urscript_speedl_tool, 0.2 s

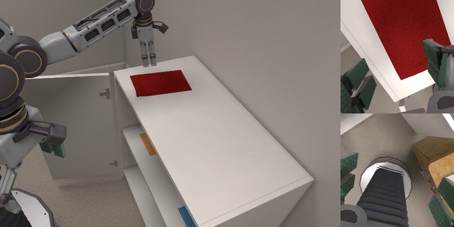R -224 441 286, 0 100 0, -34 0 -94, 112. L -48 568 940, 12 99 11, 15 9 -99, 83. Camera 1480, 5 68 73, 100 -7 0

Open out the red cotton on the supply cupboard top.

speedl(in_tool([0.000, 0.000, 0.000, 0.00, 0.00, 0.00]), a=5) # right
rq_move(0) # right
speedl(in_tool([0.028, -0.021, -0.014, -0.17, -0.21, -0.51]), a=5) # left
rq_move(67) # left
